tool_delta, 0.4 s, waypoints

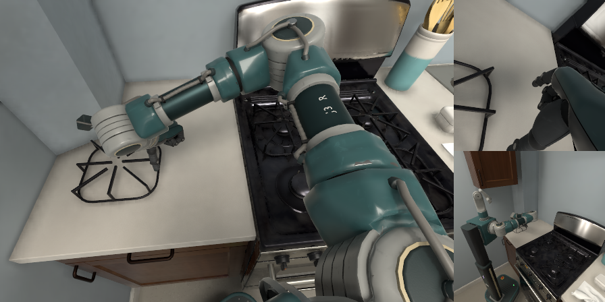R -165 467 369, 2 100 4, 28 -4 96, 71, tips 15 -12 123, 15 105 124, 6 44 74, -10 40 66, -22 40 59. Base. Head -31 52. Camera 554, 0 79 61, 100 0 0

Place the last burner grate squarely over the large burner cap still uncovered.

R616391513500502458501t500500500i500500500m500500500r500500500l500500499 B500500500
